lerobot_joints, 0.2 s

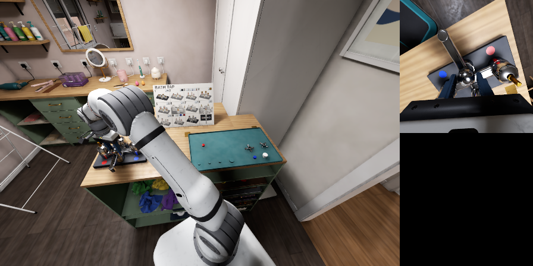R joints -24 39 80 0 62 -111, 627 252 111, -1 -1 -100, 70 71 -1, 43. Torso joints 480. Base. Head -31 43. Camera -5 108 657, 63 -38 -68, -51 -86 0
{"j1.pos": -24.0, "j2.pos": 38.8, "j3.pos": 79.8, "j4.pos": -0.2, "j5.pos": 62.2, "j6.pos": -111.4, "grip.pos": 39, "t1.pos": 480.0, "forward.pos": 0.0, "left.pos": 0.0, "turn_left.pos": 0.0, "pan.pos": -30.9, "tilt.pos": 42.7}

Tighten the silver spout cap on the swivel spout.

{"j1.pos": -24.0, "j2.pos": 38.5, "j3.pos": 80.4, "j4.pos": -0.1, "j5.pos": 61.4, "j6.pos": -132.0, "grip.pos": 39, "t1.pos": 480.0, "forward.pos": -0.1, "left.pos": 0.0, "turn_left.pos": 0.0, "pan.pos": -30.8, "tilt.pos": 42.7}
